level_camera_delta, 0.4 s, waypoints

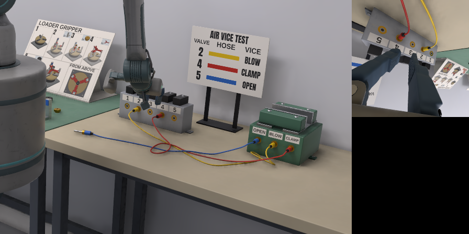R -51 492 1823, 13 56 82, -99 -1 17, 24. Camera 607, 3 29 96, 100 -9 0

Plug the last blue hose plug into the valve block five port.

R456489463499446503500
